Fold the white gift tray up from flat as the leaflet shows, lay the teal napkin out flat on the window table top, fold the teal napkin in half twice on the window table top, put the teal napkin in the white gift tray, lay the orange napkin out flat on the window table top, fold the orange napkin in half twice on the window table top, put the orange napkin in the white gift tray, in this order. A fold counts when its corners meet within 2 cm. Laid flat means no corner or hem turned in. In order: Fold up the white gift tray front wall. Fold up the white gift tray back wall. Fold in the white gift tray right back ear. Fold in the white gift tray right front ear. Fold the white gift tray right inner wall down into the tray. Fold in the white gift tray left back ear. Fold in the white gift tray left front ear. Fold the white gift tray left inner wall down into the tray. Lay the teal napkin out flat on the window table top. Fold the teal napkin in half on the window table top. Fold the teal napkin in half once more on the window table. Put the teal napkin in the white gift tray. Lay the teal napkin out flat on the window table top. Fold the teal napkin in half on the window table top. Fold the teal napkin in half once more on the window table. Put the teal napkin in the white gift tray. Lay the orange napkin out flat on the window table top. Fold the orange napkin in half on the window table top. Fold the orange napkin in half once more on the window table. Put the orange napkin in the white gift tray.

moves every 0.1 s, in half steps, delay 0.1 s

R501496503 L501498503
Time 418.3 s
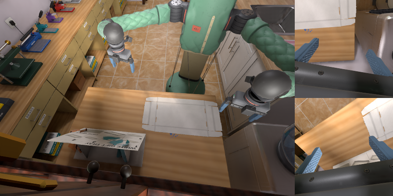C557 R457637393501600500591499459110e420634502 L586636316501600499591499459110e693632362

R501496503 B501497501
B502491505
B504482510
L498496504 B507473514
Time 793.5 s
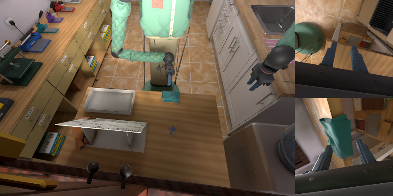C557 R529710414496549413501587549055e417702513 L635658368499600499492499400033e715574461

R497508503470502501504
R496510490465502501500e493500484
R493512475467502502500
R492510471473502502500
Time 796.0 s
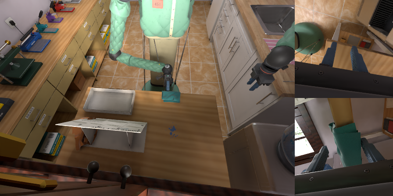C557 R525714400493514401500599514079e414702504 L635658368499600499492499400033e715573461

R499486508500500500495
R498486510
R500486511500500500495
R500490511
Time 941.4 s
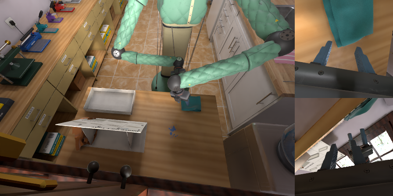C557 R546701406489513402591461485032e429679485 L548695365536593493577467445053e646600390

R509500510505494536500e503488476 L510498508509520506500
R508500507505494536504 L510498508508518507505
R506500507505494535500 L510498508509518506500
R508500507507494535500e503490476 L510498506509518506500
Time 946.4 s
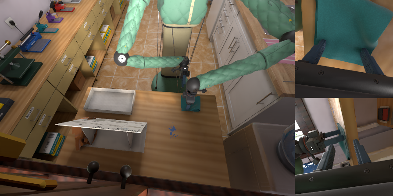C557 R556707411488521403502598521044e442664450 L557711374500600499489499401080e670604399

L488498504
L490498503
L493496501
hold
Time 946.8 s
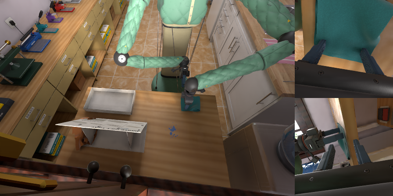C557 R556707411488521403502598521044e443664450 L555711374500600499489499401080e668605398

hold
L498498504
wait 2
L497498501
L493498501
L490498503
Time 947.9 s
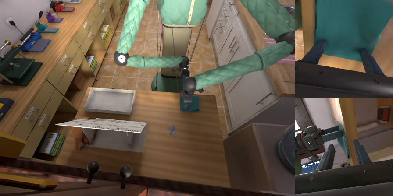C557 R556707411488521403502598521044e442664450 L552711375500600499489499401080e666605398

hold
hold
L499486502
L502476501500500500493
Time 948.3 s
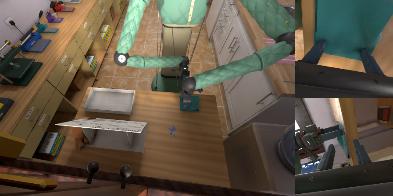C557 R556707411488521403502598521044e443664450 L552710375500600499489499401080e666605397

L510470496
L522474494500500500490e514484503
L534480490
L540486486500500500496
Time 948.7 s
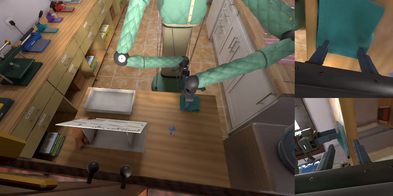C557 R556707411488521403502598521044e443664450 L555705373500600499489499401065e668602398

L534490490
L525490493
hold
hold
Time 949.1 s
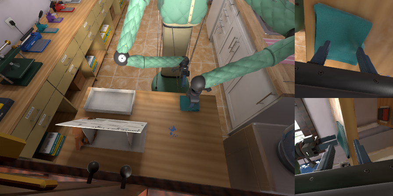C557 R556707411488521403502598521044e443663451 L562704371499600499489499401061e674600400

hold
hold
L496502505500500500506
L492506510500500500513
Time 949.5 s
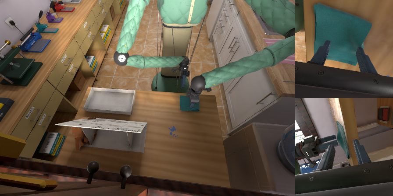C557 R556707411488521403502598521044e443663451 L561704371499600499489499401061e675600400

L488508513
L487508512500500500506
L487508512
L488508513
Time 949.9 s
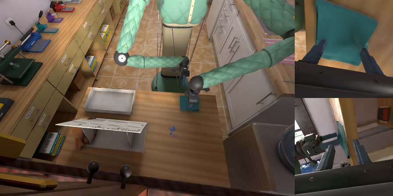C557 R556707411488521403502598521044e443663451 L559706373499600499489499401080e673602400

L494512510
L498514506e485508494
L499510502
L499504502
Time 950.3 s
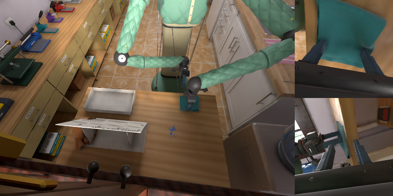C557 R556707411488521403502598521044e443664450 L558709374499600499489499401080e671603399

L497500503
hold
L493496501
L490498503
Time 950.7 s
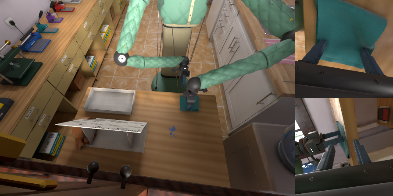C557 R556707411488521403502598521044e442664450 L558710374499600499489499401080e671603399

L490498504
L490498503
L490496503
L490496503
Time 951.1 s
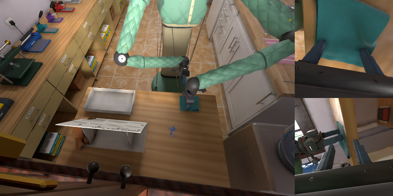C557 R556707411488521403502598521044e443664450 L556710374499600499489499401080e669604399

L490496503
L492498503
hold
hold
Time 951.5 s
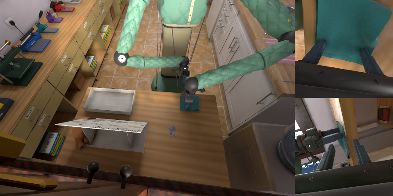C557 R556707411488521403502598521044e443664450 L555710375499600500489499401080e668604398

L499496502
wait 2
L499500502
hold
L497500503
L495498502
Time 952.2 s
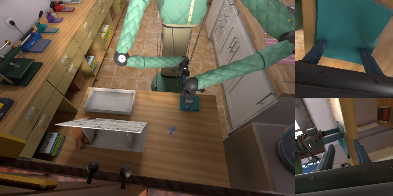C557 R556707411488521403502598521044e443664450 L555710375499600499489499401080e668604398

L495498502
L492498503
L490498503
L490498503
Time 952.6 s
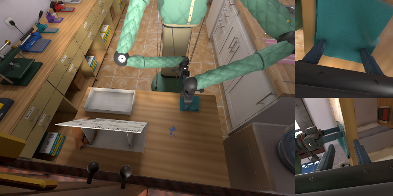C557 R556707411488521403502598521044e443664450 L553711375499600499489499401080e667605398

L492496503
L492496503
hold
hold
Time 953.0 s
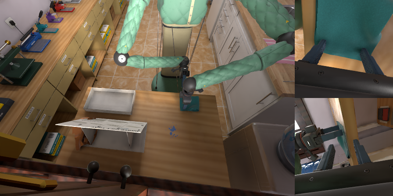C557 R556707411488521403502598521044e443664450 L552710375499600499489499401080e666605397

hold
L499486502
L499472502
L499466502
L503470503500500500494
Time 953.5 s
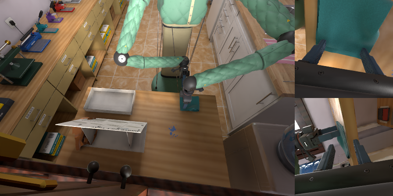C557 R556707411488521403502598521044e443664450 L552707375499600499489499401080e666604397

L513480499
L525490493500500500487
L530496490e513494505
L530498490500500500493
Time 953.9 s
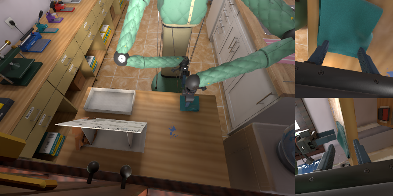C557 R556707411488521403502598521044e443664450 L555704374499600499489499401067e670602398

L531498489
L528500490
L515504495
L504512502
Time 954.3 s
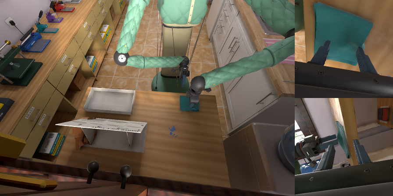C557 R556707411488521403502598521044e443664451 L562704371499600499489499401060e674600400

L499516502
L499516502
L499516502
L499516502
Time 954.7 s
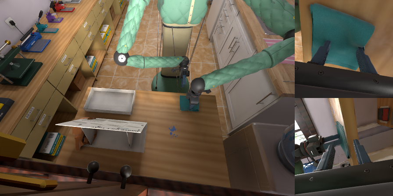C557 R556707411488521403502598521044e443664451 L562708371499600500489499401060e674602400

L499510502
L498506504
hold
hold
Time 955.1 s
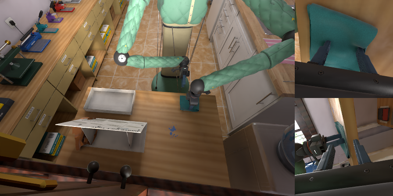C557 R556707411488521403502598521044e443664450 L562711371499600500489499401060e674604401

L498498504
L499498508
L501498513
L501498518
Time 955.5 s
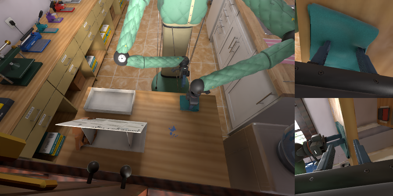C557 R556707411488521403502598521044e443664450 L562711372499600499489499401060e674604401

L501498520e494500498
L500500522
L500498522
L501498524
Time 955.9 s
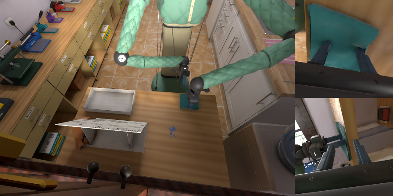C557 R556707411488521403502598521044e443663451 L562711376499600499489499401060e675603401

L503498525
L503498525
L503498520
L500498517
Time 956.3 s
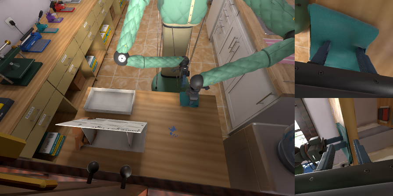C557 R556707411488521403502598521044e443663451 L563711380499600499489499401060e676604402

L499498513
L501498509
L500498506
hold
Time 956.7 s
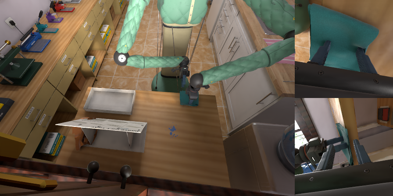C557 R556707411488521403502598521044e443663451 L563711382499600499489499401060e677604402

hold
hold
L499484502
L499470502
R497498503500498500500 L499462502
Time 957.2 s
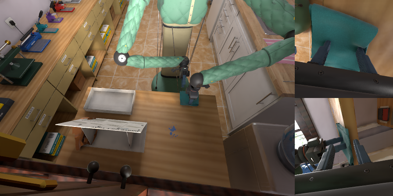C557 R556707411488521403502598521044e443663451 L563709382499600499489499401060e677604402

R495500502498496499500 L498464504498502499500
R495502502498492499500 L500472506493502501500
R495502502498490499500 L503486514486502503503e510492502
R493502501496490498500 L508492523480504507500
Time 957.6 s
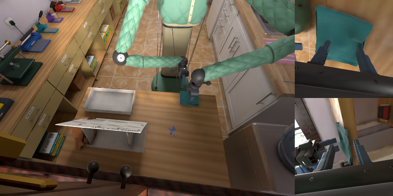C557 R555708411492521402501598521044e441662451 L564703383498600496488496401060e679601403

R493502501497490497500 L510490528475504509496
R492502503499490497500 L512488529473504508500
R494502504498488499500 L512488529470506510492
R493502501496488498500 L513490527470506510500
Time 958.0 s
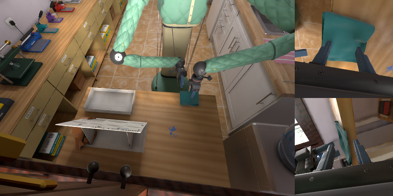C557 R554709411500519402501598519044e437660451 L566702388492597477486476404055e686601406

R493502501496490498500 L513492527471504508500
R492502503498490499500 L513490527470504510500
R492502503499490497500 L510488528472506510496
R493502501497490497500 L510486528470506510500e528518526
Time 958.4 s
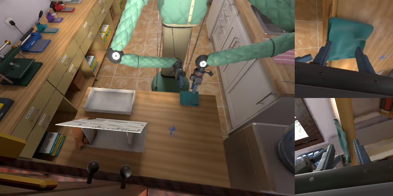C557 R553710411508517402501598517044e433658451 L569700394484589458485455412051e694605412

R493502501496490498500 L508486529470506510500
R490502503498488499500 L510488528470506510500
R492504503498488499500e483480493 L511492526472504510500
R494502504497490497500 L510502519470504510500
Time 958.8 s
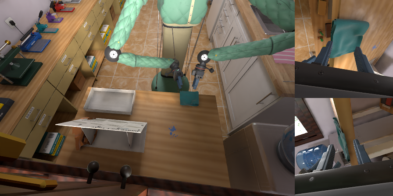C557 R551711411516516402501599516044e429654451 L572698399476577441485437424051e701609419

R495500502499492497500 L510512513470504510497
R493500501498492499500 L511518511470506510507
L513516512470506510500e516532530
L513516512470506510500
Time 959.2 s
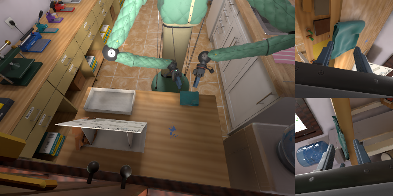C557 R550712411522514403501599514044e426652451 L574701402468561427488421439048e706618427

R499498502500498500500 L510516513470506510500
L512516513470504510500
L514514514470504510500
L514514514472506510503e505526524
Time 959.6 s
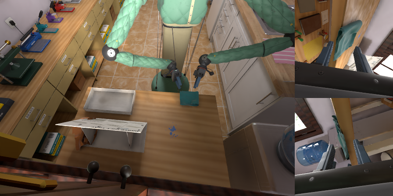C557 R550712411523514404501599514044e425651451 L577705404462541417492409458048e709625434

L512516513473506508497
L510516513473504508500
L508514512475504509500
L508510512480504507500
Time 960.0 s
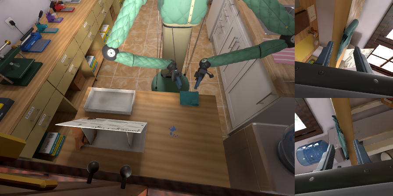C557 R550712411523514404501599514044e425651451 L580709407457522413497403477045e711631439

L507506509485502505500
L502500505490502503500
hold
hold
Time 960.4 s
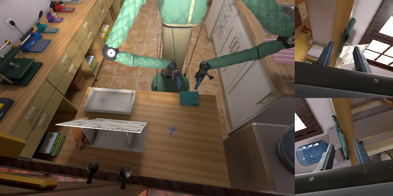C557 R550712411523514404501599514044e425651451 L581710408454512412500401487045e711635442

hold
R500498496 L496498498
R502498490 L496498494e490496487
R504498484 L493498486
R506498481 L492498482
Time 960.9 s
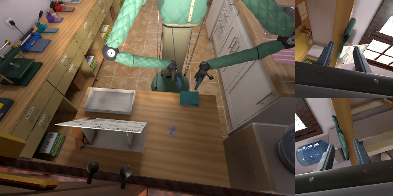C557 R551712410523514404501599514044e426651450 L581710407454512412500401487045e710634441

R505498478e510494485 L491498479
R505498478 L491498479
R505498478 L491500479
R503498476500500500503 L491500479
